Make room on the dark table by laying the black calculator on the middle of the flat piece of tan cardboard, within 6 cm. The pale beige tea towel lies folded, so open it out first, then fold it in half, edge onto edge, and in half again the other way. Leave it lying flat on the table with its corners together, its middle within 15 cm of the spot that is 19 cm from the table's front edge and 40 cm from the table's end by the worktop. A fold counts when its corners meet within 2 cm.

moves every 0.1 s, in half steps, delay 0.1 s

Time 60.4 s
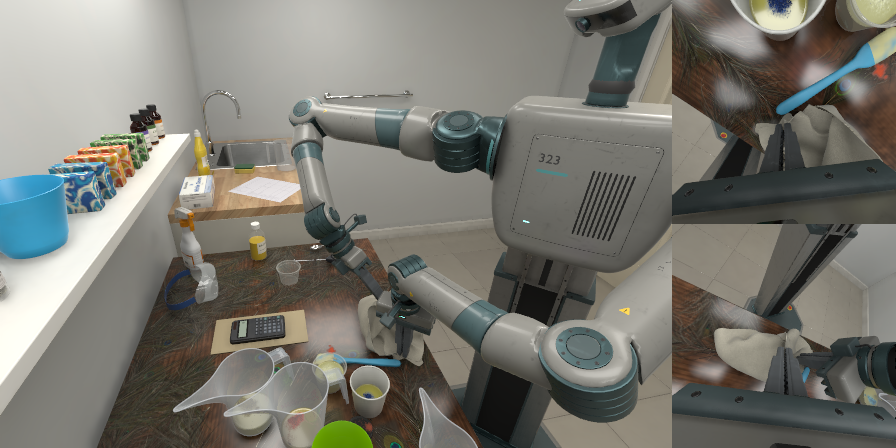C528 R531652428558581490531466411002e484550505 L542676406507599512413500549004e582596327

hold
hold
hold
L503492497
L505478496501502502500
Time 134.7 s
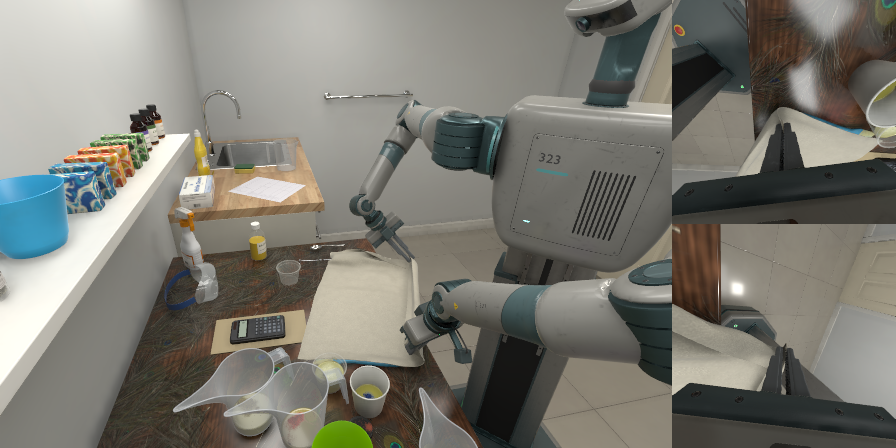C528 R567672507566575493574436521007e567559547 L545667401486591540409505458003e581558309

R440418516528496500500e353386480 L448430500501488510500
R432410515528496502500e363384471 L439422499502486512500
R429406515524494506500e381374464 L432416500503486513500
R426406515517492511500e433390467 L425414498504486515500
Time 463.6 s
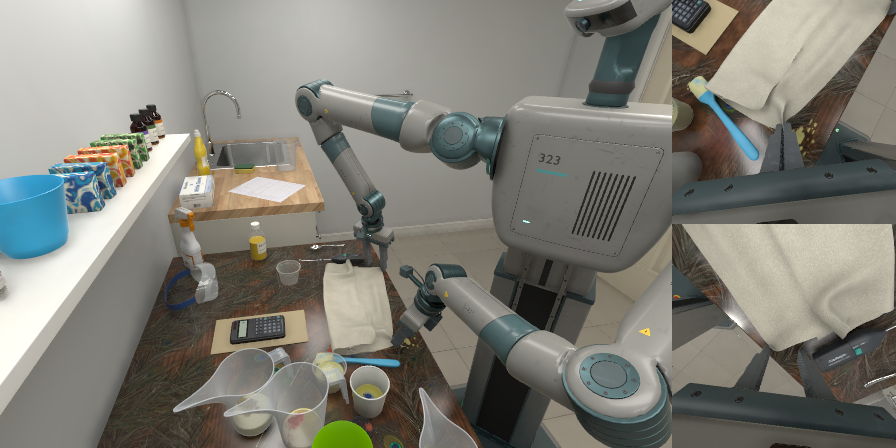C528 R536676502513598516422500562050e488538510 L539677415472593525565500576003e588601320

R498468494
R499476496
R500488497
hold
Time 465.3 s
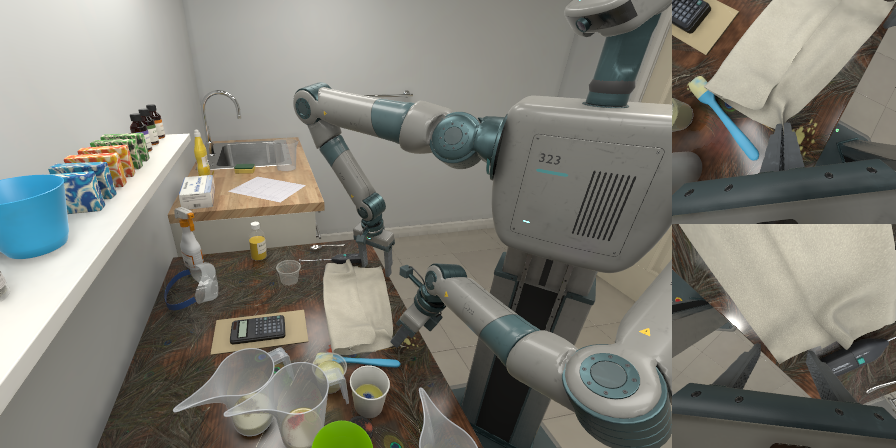C528 R536677498513598517422500562084e487540509 L539677415472593525565500576003e588601321

hold
hold
R504502499500500500490
R504502499500500500490
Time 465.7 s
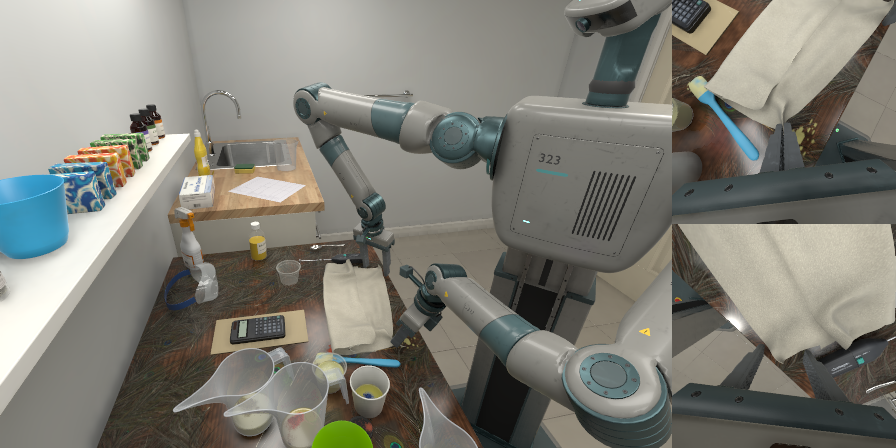C528 R535677498513598517422500562072e487540509 L539677415472593525565500576003e588601321

R503502500500500500497
R503502500500500500490
R503502500500500500490
R503502500500500500497
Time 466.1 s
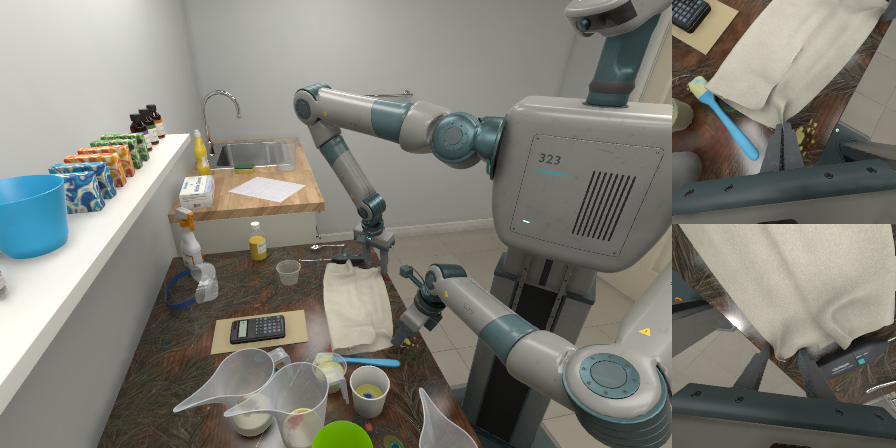C528 R536677498513598517422500562051e487540509 L539677415472593525565500576003e588601321

R503502500500500500490
R503502500500500500490
R503502500500500500497
hold
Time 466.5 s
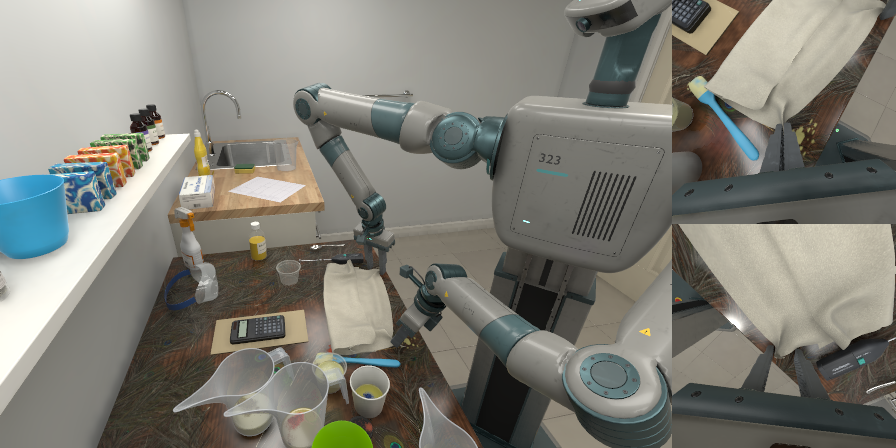C528 R536677498513598517422500562039e487540509 L539677415472593525565500576003e588601321

R501502502500500500497
R501502502500500500490
hold
R503502500500500500497
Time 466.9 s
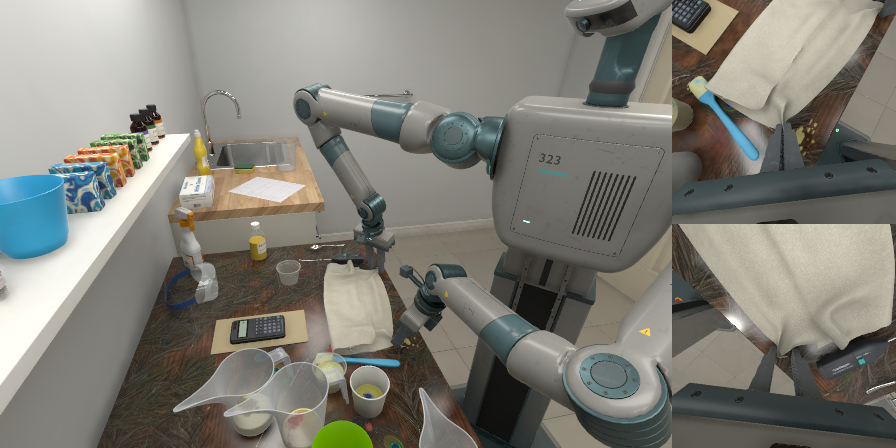C528 R536677498513598517422500562027e487540509 L539677415472593525565500576003e588601321

hold
R503502500500500500490
R503502500498500501490
R501502502500500500497
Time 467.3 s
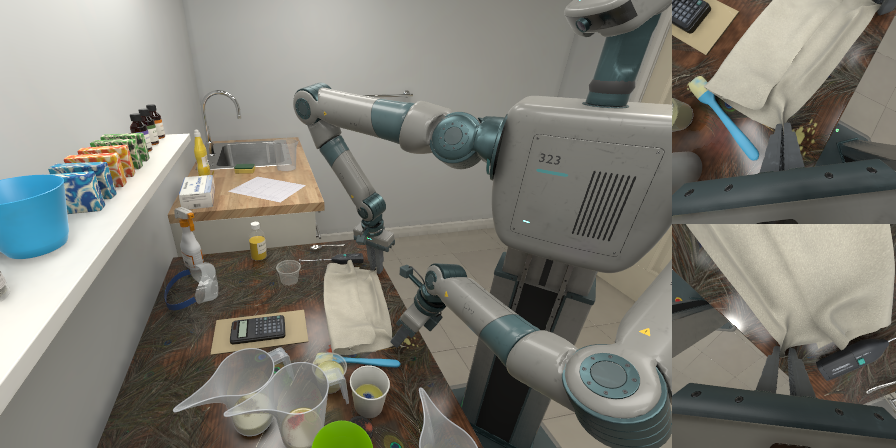C528 R536677498513598517422500562015e487540509 L539677415472593525565500576003e588601321

hold
R503502500500500500500
hold
R503502500500500500493
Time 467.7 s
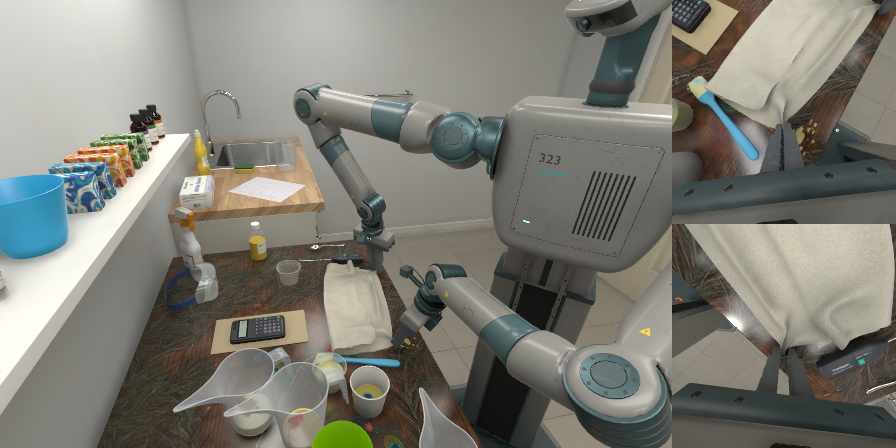C528 R536677498513598517422500562014e487540509 L539677415472593525565500576003e588601321

R503502500500500500493
R501502502500500500495
hold
hold
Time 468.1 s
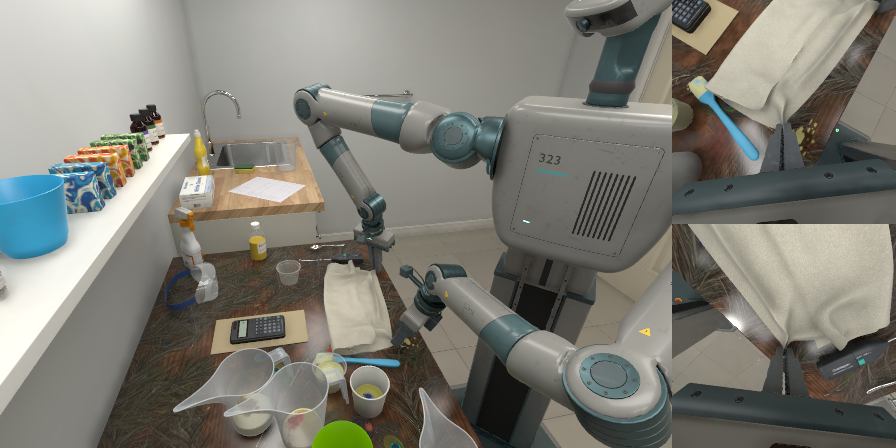C528 R536677497513598517422500562005e487540509 L539677415472593525565500576003e588601321

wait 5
R504500502 L501498502
R504490502e500490500 L501490502e501490504
R504474502e499476498 L501474502e501474504
R503454500e499456498 L503454500e500456503
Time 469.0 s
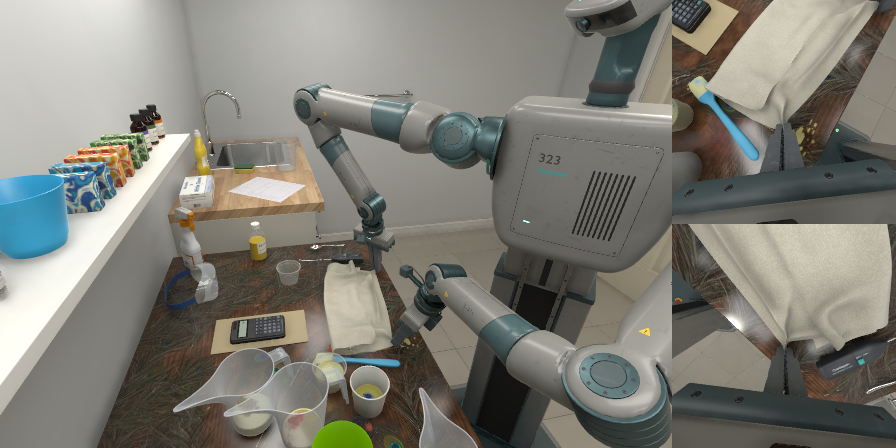C528 R536677498513598516422500562003e487540509 L539677415472593525565500576003e588600321

R503440500e501440502 L504440499e497446500
R503438500e504438502 L504438499e497444500
R503438500e504438502 L503438500e496444501
R503448500e501448502 L501446502e497448503
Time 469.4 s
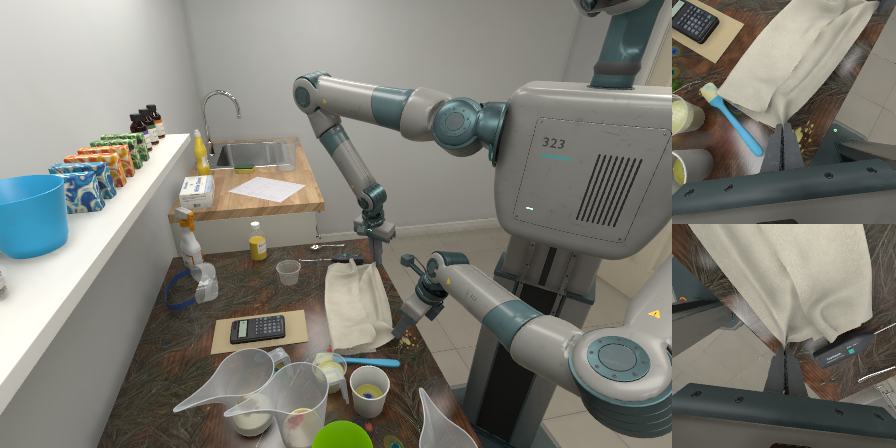C528 R536668498513598516422500562003e487531509 L539667415472593525565500576003e588592320

R503450500e500450500 L501448502e498450504
R501448502e500448500 L503448500e500448503
R504444502e500444500 L503444500e498446501
R504446502e500446500 L503446500e498448501
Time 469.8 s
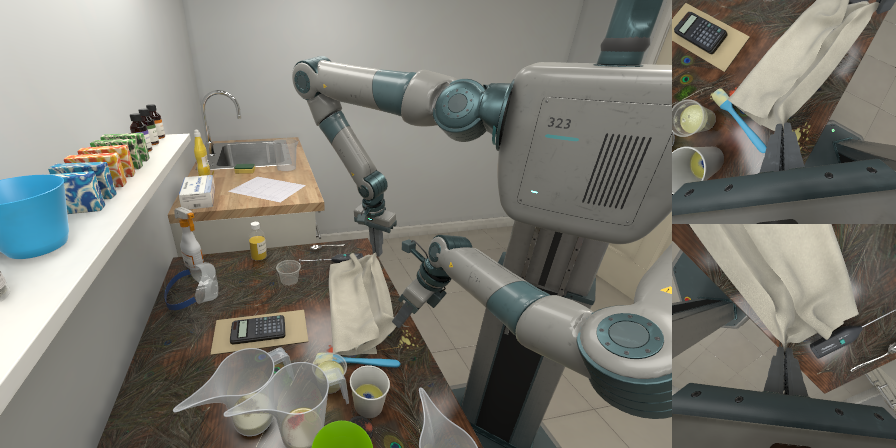C528 R536660497513598516422500562003e487522509 L539659415472593525565500576003e588583320

R503450500e499452498 L503452500e500452503
R503450500e499450498 L503450500e500450503
R503450500e499450498 L503450500e500448503
R503454500e497456497 L503454500e500450503
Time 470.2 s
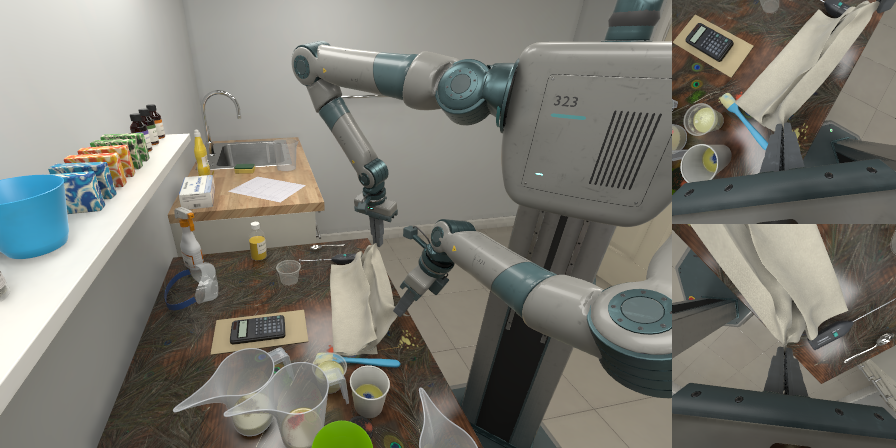C528 R536650498513598516422500562003e487513509 L539649415472593525565500576003e588574320

R503468500e495468497 L503466500e501462504
Le501480504
R503494500
hold
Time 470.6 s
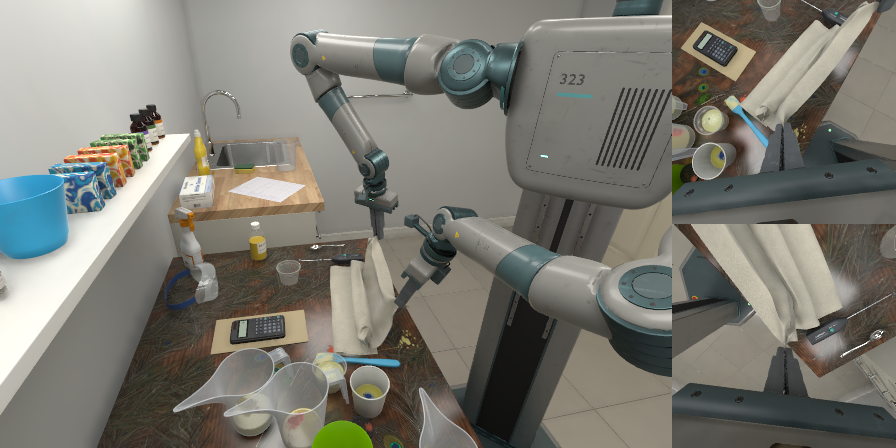C528 R536644498513598516422500562003e487507509 L539643415472593525565500576003e589567321

hold
hold
hold
hold
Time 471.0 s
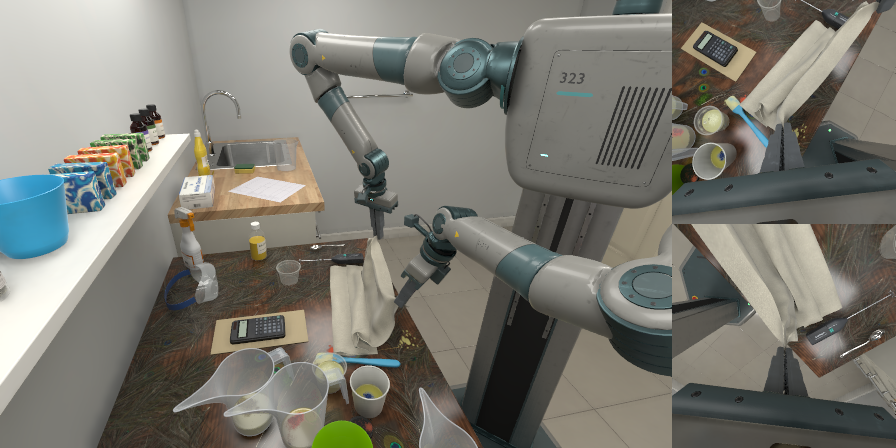C528 R536644497513598516422500562003e487507509 L539643415472593525565500576003e589567321

R490466503499500496500 L493466498504500502500
R475432505498502491500 L483434499510500505500
R464406504495502488500 L476408499515500506500
R464400501495502488500 L477402498515500506500
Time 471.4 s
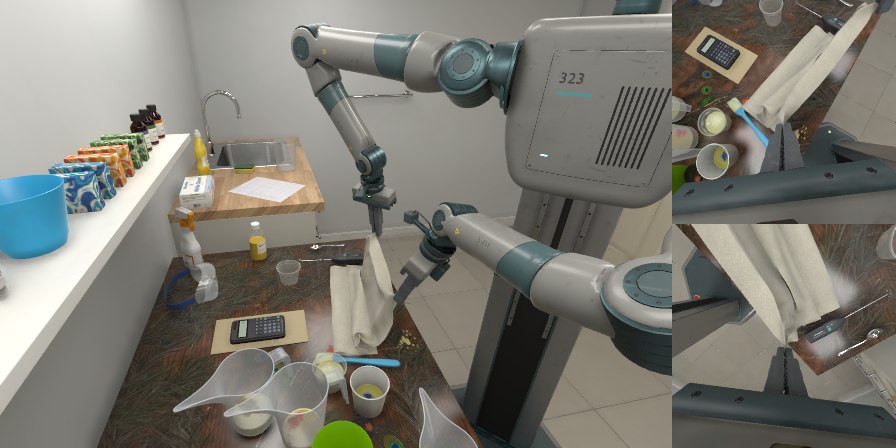C528 R535641498514598516422501562003e489500510 L538641415471592526565499576003e589565319

R463398500494502490500 L477398498515502506500e494452471
R464396501495502488500 L477398498515502506500e492448472
R467400501495502488500 L482402500514502501500
R474408501495502488500 L487408500512502498500
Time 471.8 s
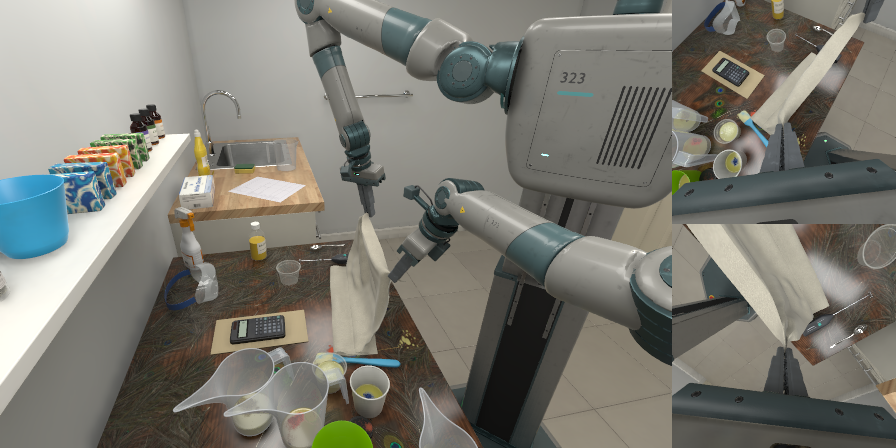C528 R527622498522597513423509563003e492475502 L533621415468588535566494575003e588558313

R480412501497502490500 L493410501510502497500
R484410503497502490500 L497408503509502495500
R485404504497502490500e462452325 L498404501509502495500
R485394504497502490500e465464312 L500394500510504494500
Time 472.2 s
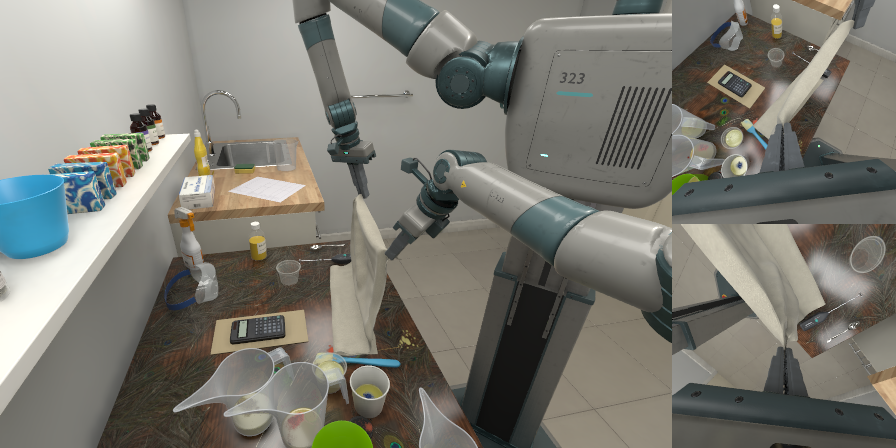C528 R522606498529595511424515563003e486459479 L531606415470586541567488574003e587549310

R484384503497502487500e475476312 L500384500510504494500
R488378502498502486500e486484329 L501378502511504491500
R494378502497502484500e497490356 L505380503511504491500
R501400507497502487500 L508402504509504492500
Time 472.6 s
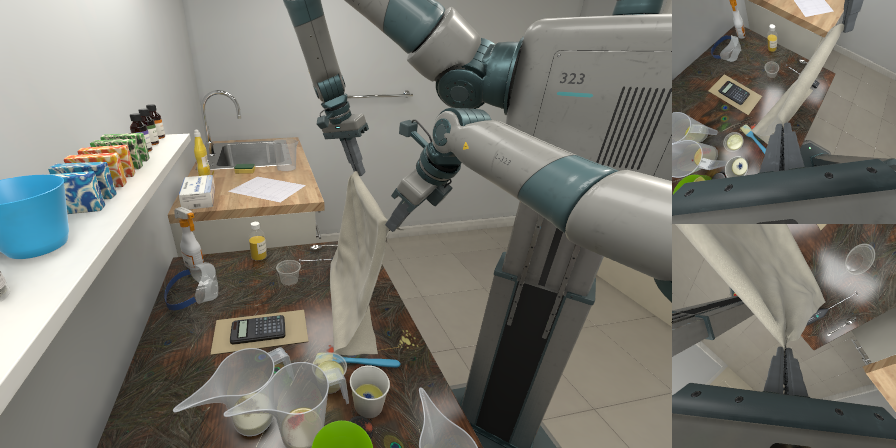C528 R519587498535593509426522564003e483453448 L530587415474584547568481571003e585539308

R506430508 L510432505
R511456509e499504464 L508458504
R509468508500500497500e493512464 L508470504
R511470507500500497500e480534451 L507472502
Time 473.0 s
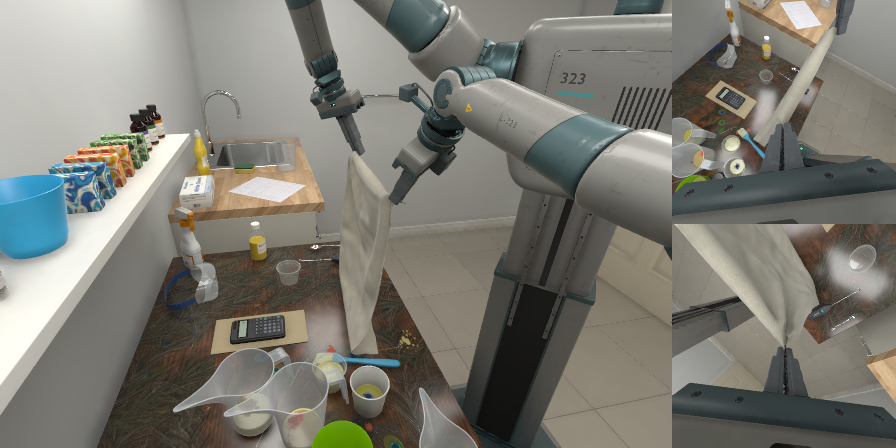C528 R518573498540591507428527564003e484451435 L531573415478583551568476569003e584532307

R513468502500502494500e458576428 L507472499502500499500
R510468502500500497500e442614413 L507470499
R514456504500500500500e448612423 L513456500499500498500
R522444508e465586446 L520442502
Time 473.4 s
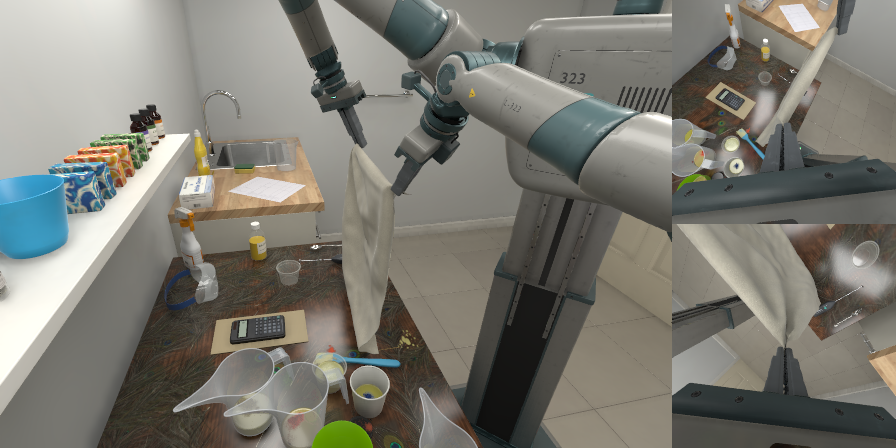C528 R520569499542590507428528564003e478461424 L532569416478583551568476569003e584530307

R536432512e482546473 L528432505496500498500
R546430514e493520488 L533430509496500498500
R549430511e499500496 L535430507496500498500
R550432510e503492500 L534432506496500498500
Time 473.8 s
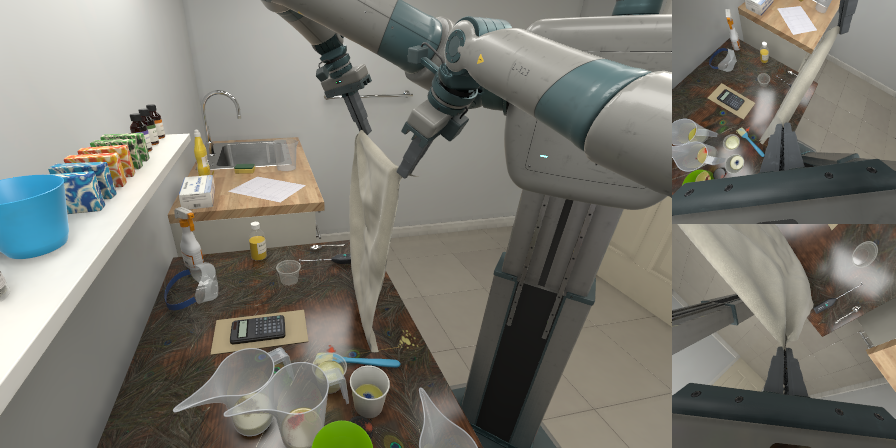C528 R524558500541591508428527564003e474471418 L535558416479584550568476570003e582521307

R546432508e507484502 L531432503496500498500
R546432508e510480505 L531434503496500498500
R547432510e509478508 L532432504496500498500
R547434510 L531434505496500498500
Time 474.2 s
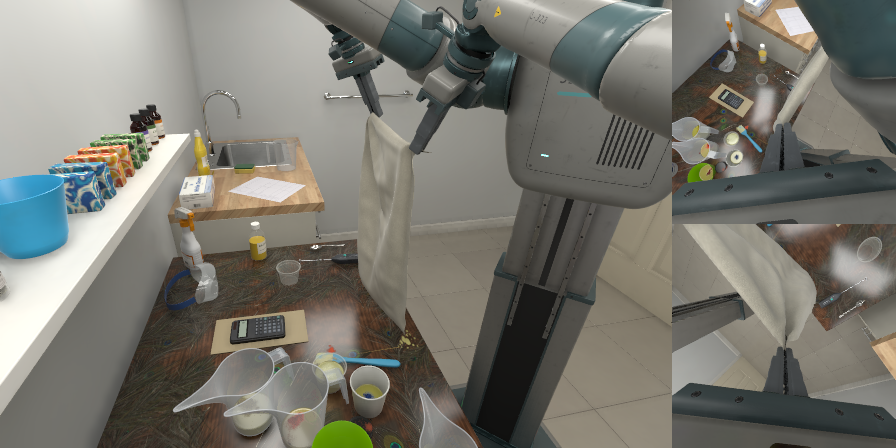C528 R530548501541591507428527564003e476468419 L539548417479585548567477570003e581512308

R537450510 L525452505
R524472506 L515474503
hold
hold
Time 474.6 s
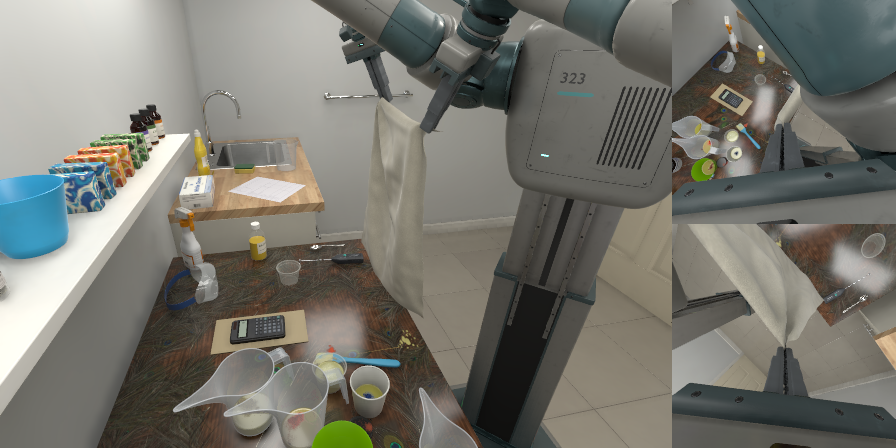C528 R537538502541591507428527564003e477464421 L544538418480586546567478571003e581505310

hold
hold
hold
hold
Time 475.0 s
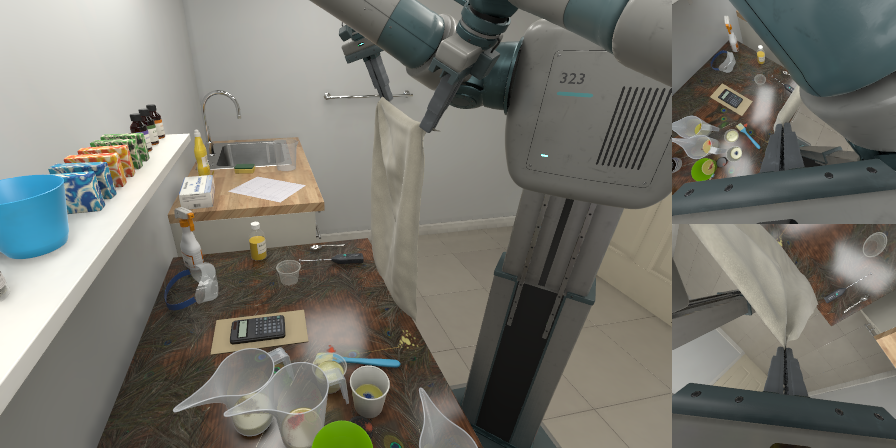C528 R537538502542591507428528564003e477464421 L543538418480586546567477571003e581505310

hold
hold
hold
hold
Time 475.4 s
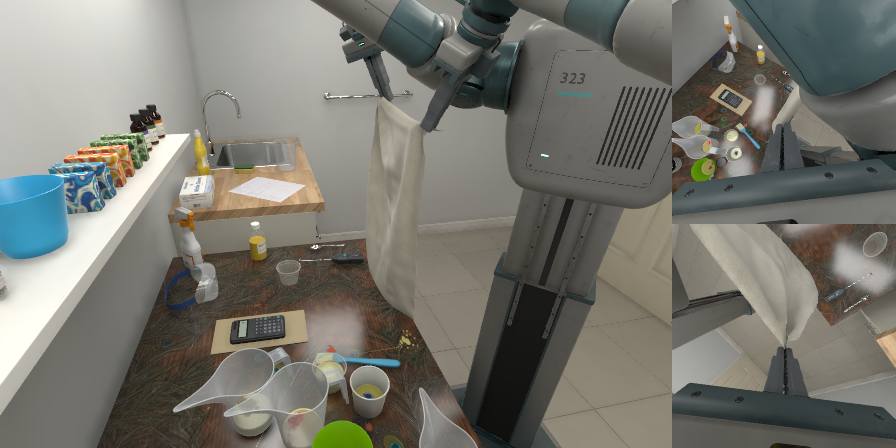C528 R537538502542591507428528564003e477464421 L544538418480586546567477571003e581505310

hold
hold
hold
hold
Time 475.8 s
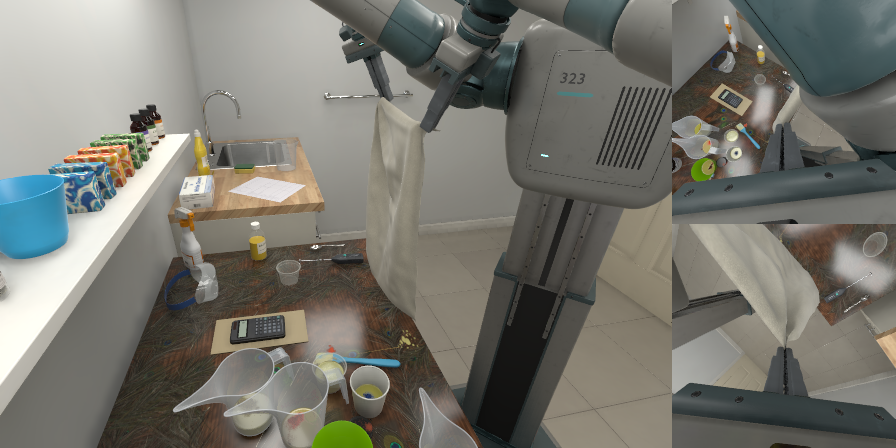C528 R537538502542591507428528564003e477464421 L544538418480586546567477571003e581505310

hold
hold
hold
hold
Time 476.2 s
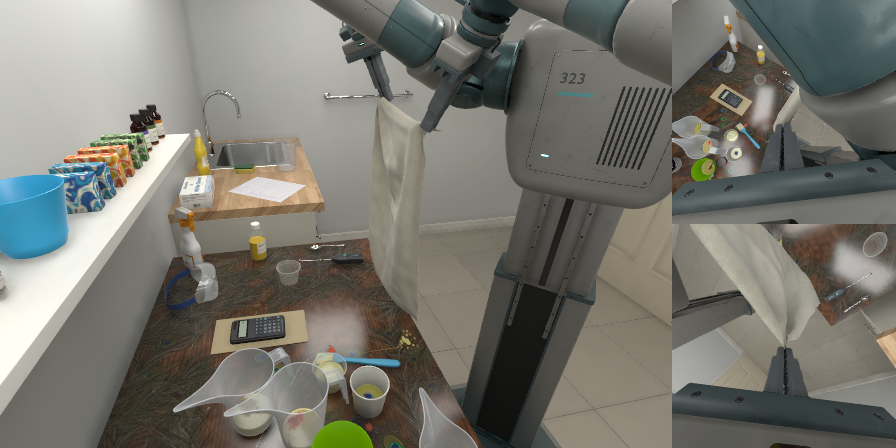C528 R537538502542591507428528564003e477464421 L544538418480586546567477571003e581505310

hold
hold
hold
hold
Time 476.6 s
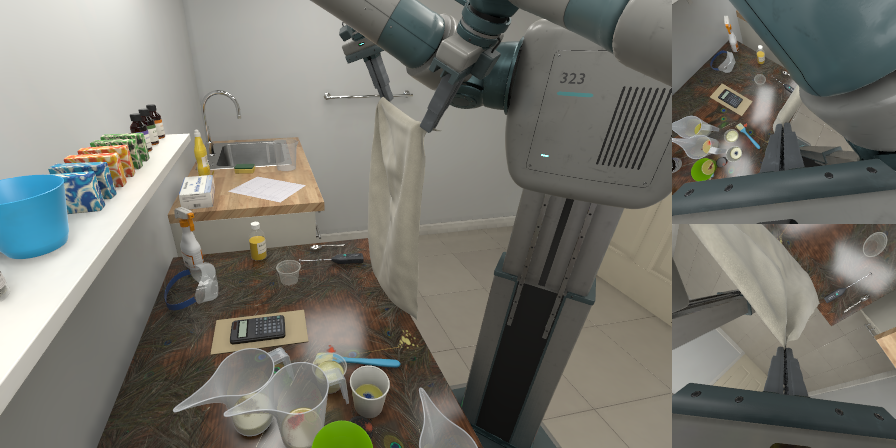C528 R537538502542591507428528564003e477464421 L544538418480586546567477571003e581505310

hold
hold
hold
hold
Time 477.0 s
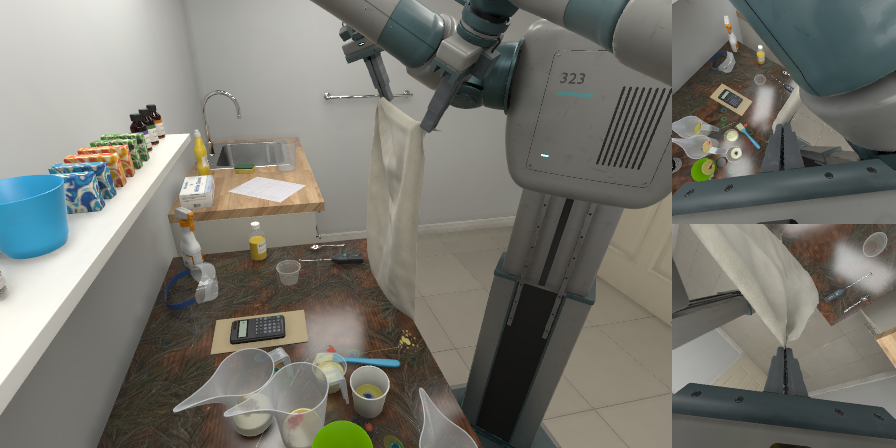C528 R537538502542591507428528564003e477464421 L544538418480586546567477571003e581505310

hold
hold
hold
hold
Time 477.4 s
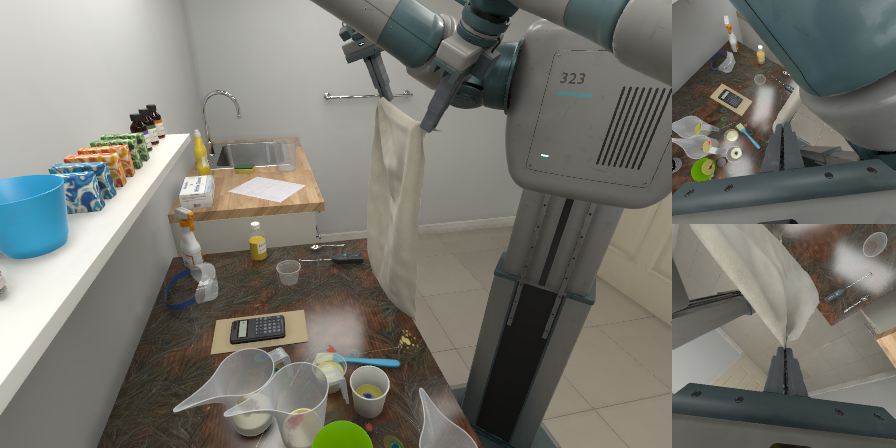C528 R537538502542591507428528564003e477464421 L544538418480586546567477571003e581505310

hold
hold
hold
hold
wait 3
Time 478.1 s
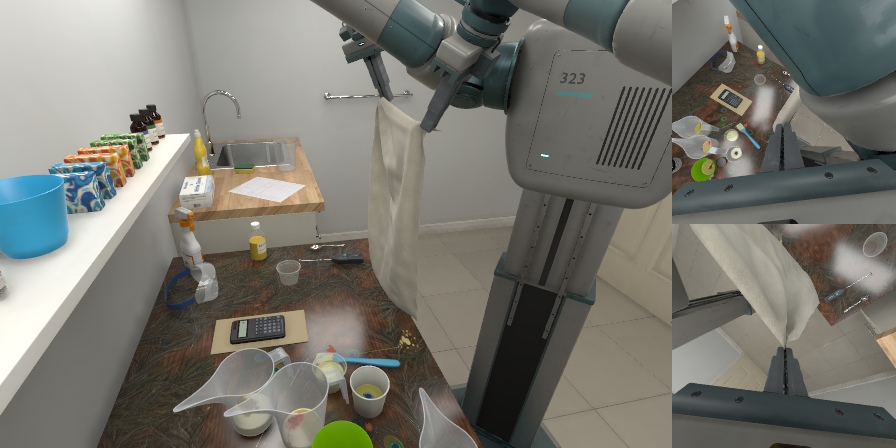C528 R537538502542591507428528564003e477464421 L544538418480586546567477571003e581505310

hold
hold
R524520503492502494500 L513520500
R542542504487504488500 L523542499501500502500
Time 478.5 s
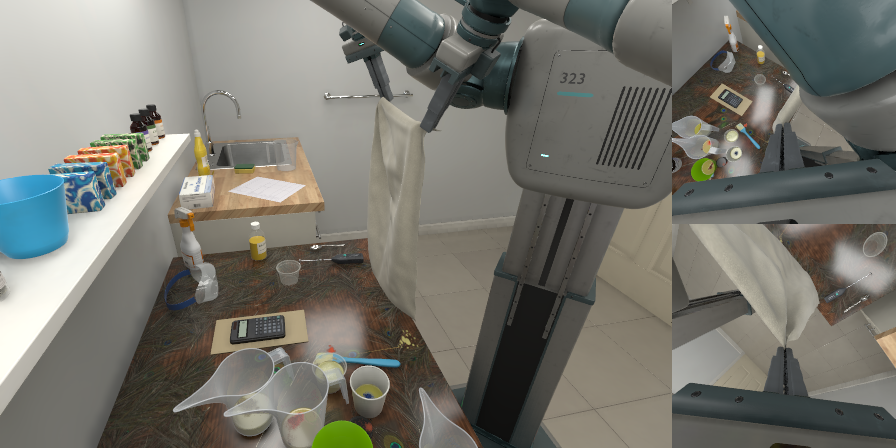C528 R537538502542591507428528564003e477464421 L544538418480586546567477571003e581505310

R548562504481506484500 L526562499503500503500
R538568505481504484500 L521570500501500504500
R521572503484504487500 L510574499501500504500
R506574500488502492500e493508548 L499578498501500504500
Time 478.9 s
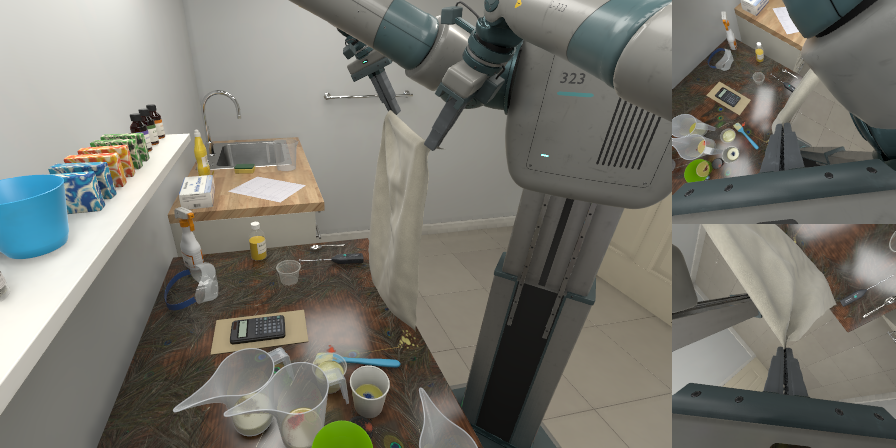C528 R544548503550587496433541562003e474468432 L547548418479585547567478570003e582511307

R492572499492502496500e498500535 L489576496
R482568497e499500524 L483572496500498503500
R473562499e499502514 L473564496498498504500
R463556500e502494509 L462558495498498507500
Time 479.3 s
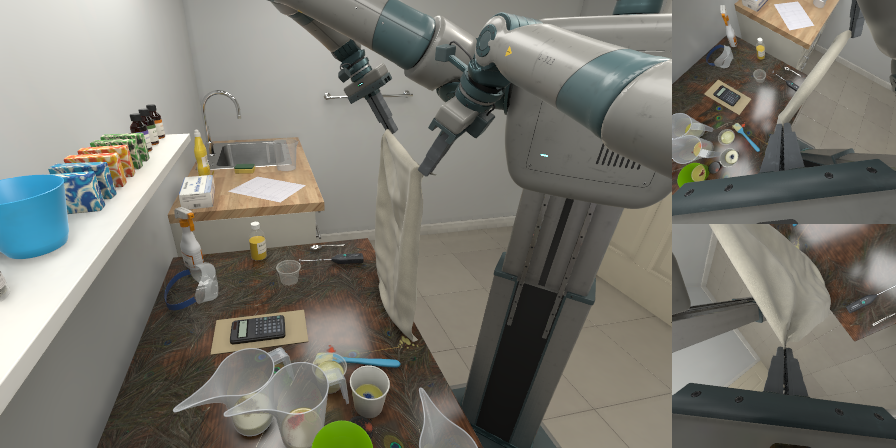C528 R542560502553585491435547560003e472469439 L545559418478585548568478570003e583520306

R450552500e503496503 L449554496498498510500
R439548499501500504500e507488502 L441552495499496511500
R432550497501500510500e512480511 L434554496499496517500
R426556497503500516500e512478511 L430560494498494520500
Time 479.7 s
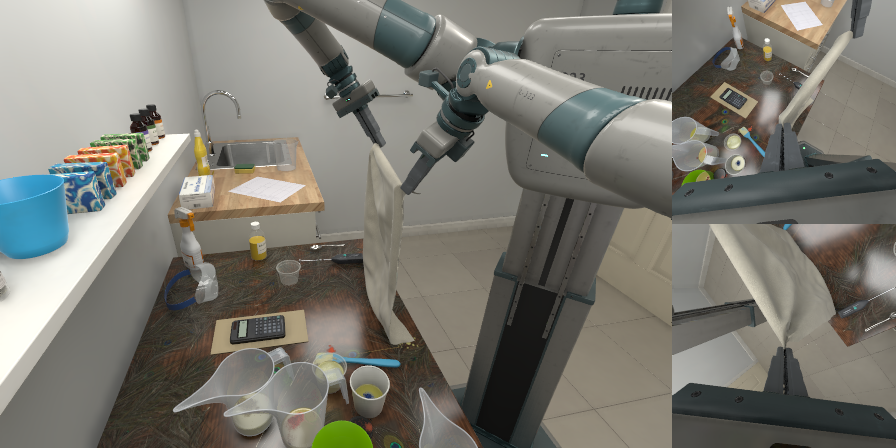C528 R532571502552585491435546560003e473469441 L535570417472584547568482571003e583527307

R426562497505500519500 L425564495500492521500
R425566498507500518500 L422568495500492521500
R422570498509498516500 L418574493501490520500
R419574497509498516500 L418578493501490520500
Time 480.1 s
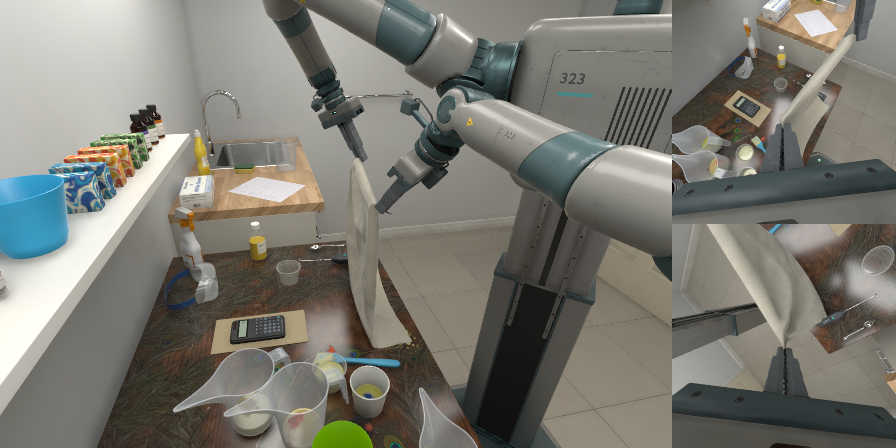C528 R519582501544590494431538562003e474467442 L522581416461580546567490574003e583536309

R417576497509498516500e493514511 L418580493503490519500
R417576497510498515500e495508519 L418578493501490520500
R418576496511498517500e494514518 L418578493500488518500
R419576497511498517500 L420576495500488518500
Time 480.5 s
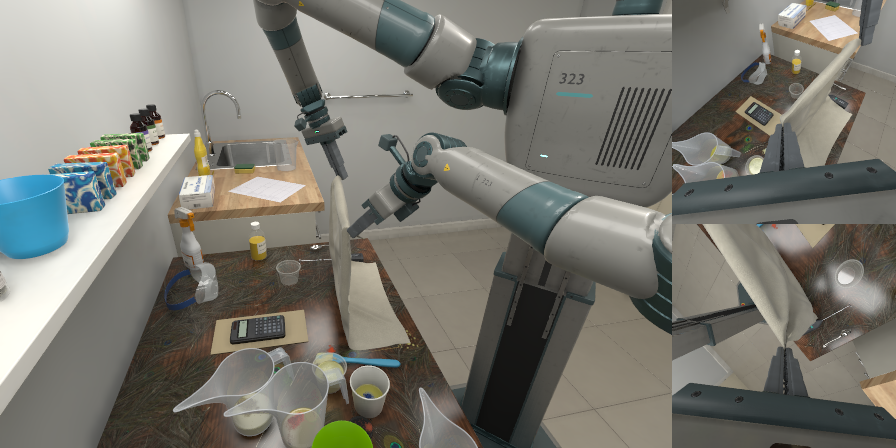C528 R504595500537593499428529562003e473469444 L507595415451575545563495577003e584547312

R419574497510498518500 L418578496500488518500
R418574496510498515500e486534517 L418578493501490520500
R418574496510498515500e488532526 L418578493501490520500
R422570498510498515500e487536522 L424572494503490519500
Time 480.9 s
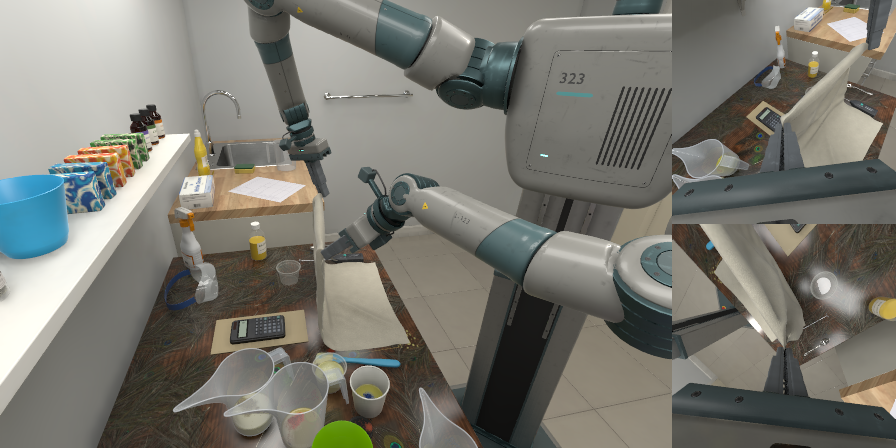C528 R490609499529596505425519563003e471474447 L492609415441569542558501581003e585558319

R448548500e490528513 L449552496
R474522501e494518502 L476526497
R496504501501500504500e498506501 L496506498498498504500
hold
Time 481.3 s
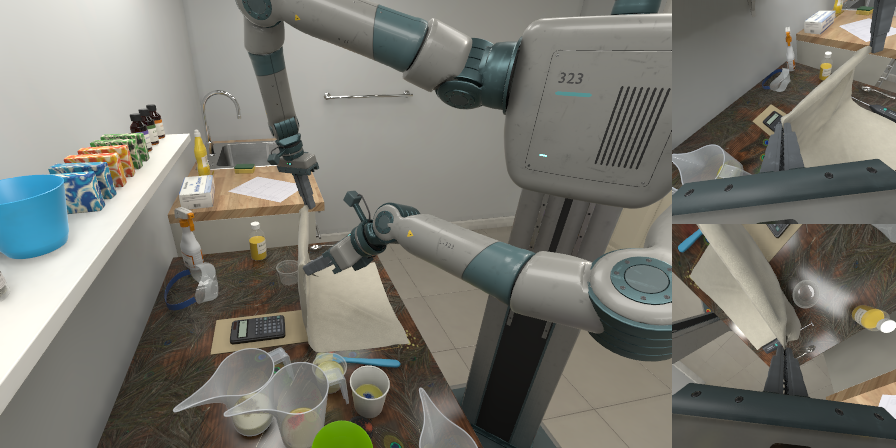C528 R480617499524597508424513563003e469478450 L483617414435565541555503583003e586566324

L504498499
hold
hold
hold
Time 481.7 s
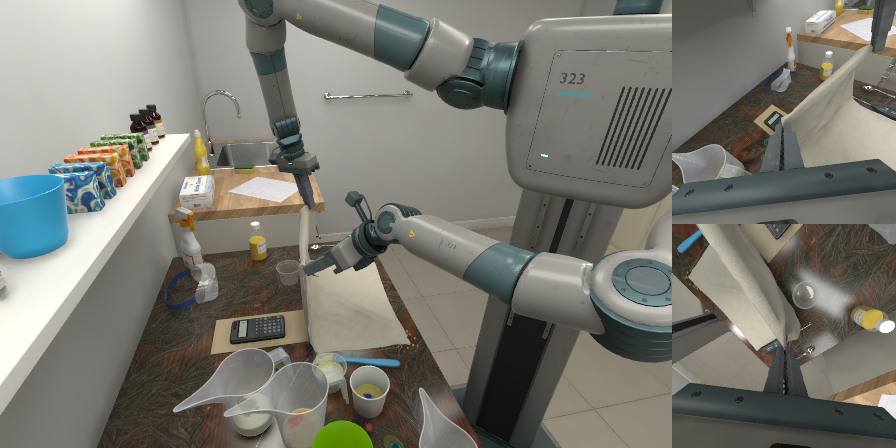C528 R481617498523597508423513563003e469478450 L484617414435564540555504583003e586567325

hold
hold
hold
hold
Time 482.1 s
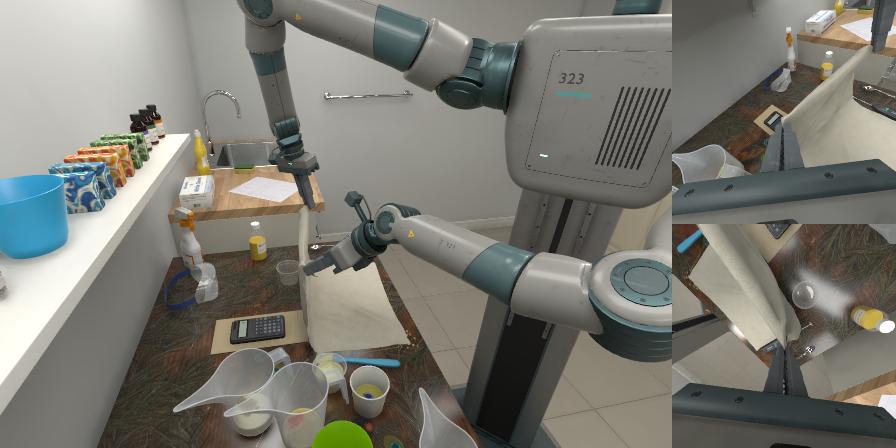C528 R481617498523597508423513563003e469478450 L484617414435564540555504583003e586567325

hold
hold
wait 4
R528520505 L529518504499502496500
R550542507503500500500 L556542508496504493500
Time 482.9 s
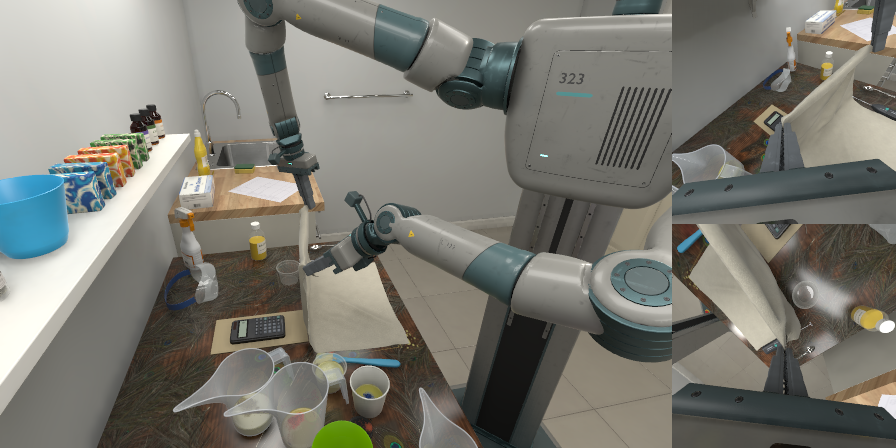C528 R481617499523597508423513563003e469478450 L484617414435564540555504583003e586567325

R570560512 L579560510495506488500
R573562512 L583564511493508488500
R571562513503500503500 L581562510493508488500e516514491
R568562513 L579564510494508487500
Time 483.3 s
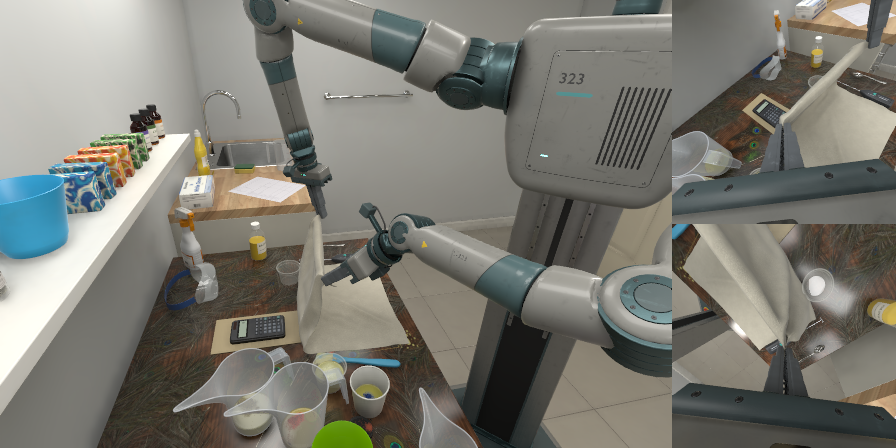C528 R490626500523597509424512563003e470482462 L494626415439569541558503582003e590571323

R563560510 L572562508494506487500
R559556508504500502500 L565558506493506485500
R555554506e535550601 L559558505490504485500
R553558507504498505500e532562588 L559560505489504483500
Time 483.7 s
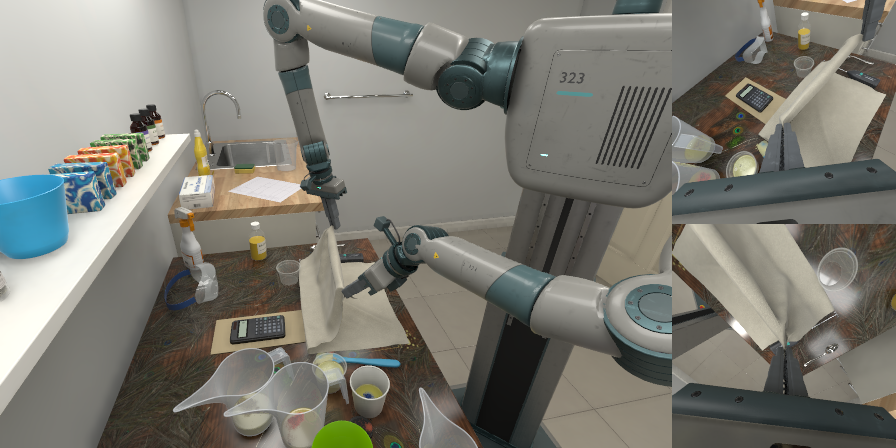C528 R501638502522597510424511564003e476487485 L507638417448575540562501579003e593574322

R555564509505498506500 L560564507487504482500
R553568510504498507500 L560564507487504482500
R552568509504500507500 L560568507486504480500
R552568509504500507500 L559568505486502480500
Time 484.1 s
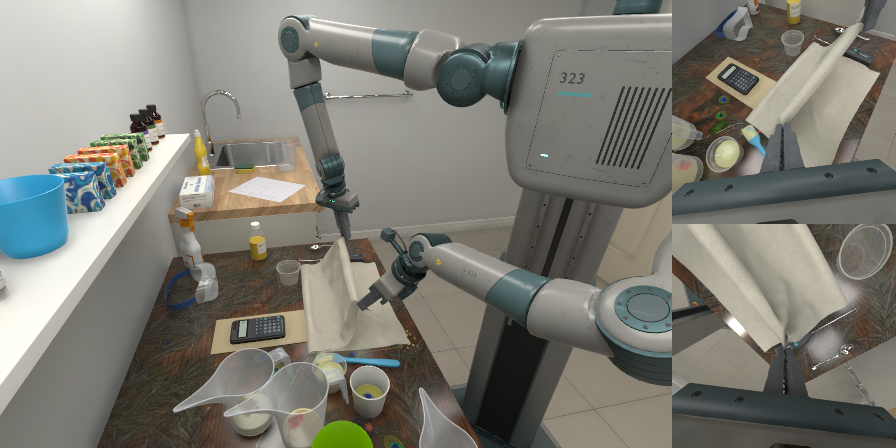C528 R510649503519597512423507563003e481499499 L517649419457583536564500577003e593576324

R552568509505500506500 L559568505486502480500e506530532
R552568509505498506500 L561568504486502480500e513538534
R546558508 L552558503489504483500
R531534505 L534536500491502489500
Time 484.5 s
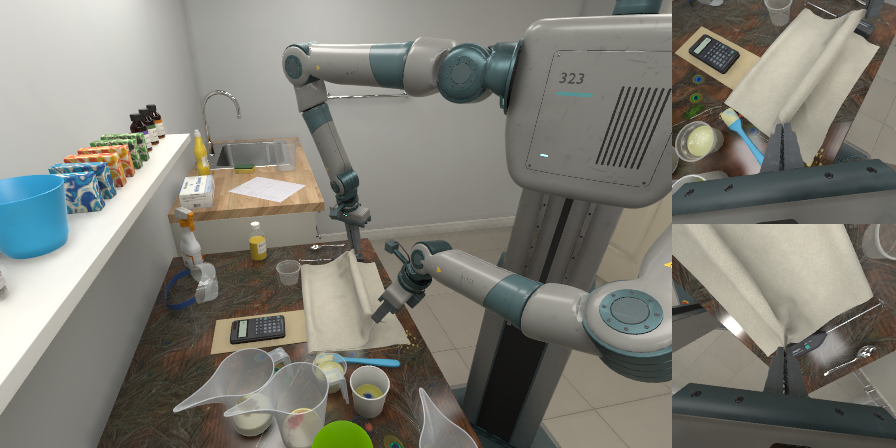C528 R519662504516598514422504563003e482513503 L527661420467589530565498576003e594581329

hold
R505500503501500502500
R503498503
hold
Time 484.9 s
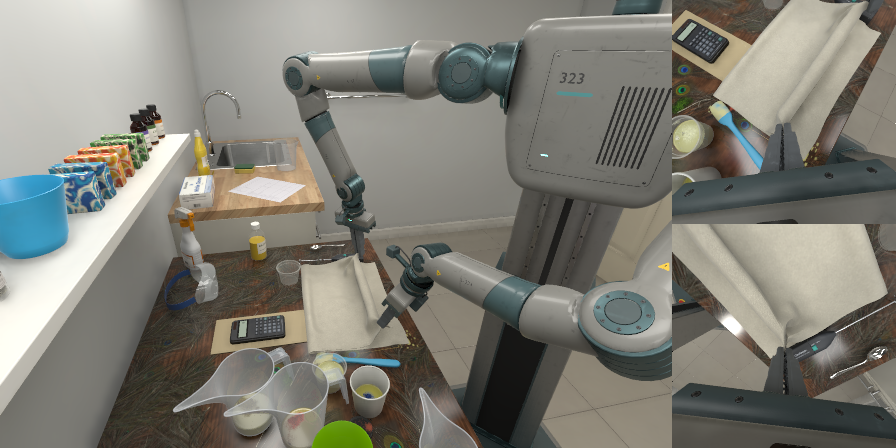C528 R521665504515598514422503563003e482520503 L530664420470591528565498576003e595583331

hold
R518508506 L518508500
R533518509 L534518503
R546526511 L548528504
R549528511 L549528506
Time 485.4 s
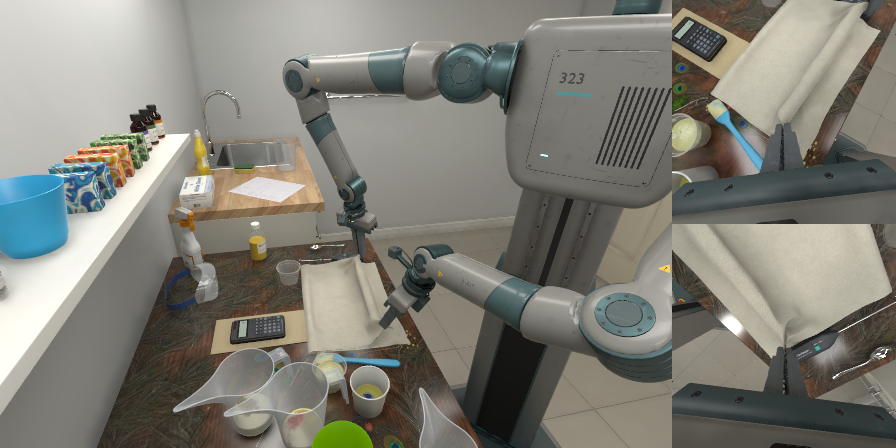C528 R524666504515598514422503563003e482522502 L532666420470591528565498576003e596584331

R543528511 L545530504
R536528509 L535530502
R528528508 L530530501
R524526506 L524528501
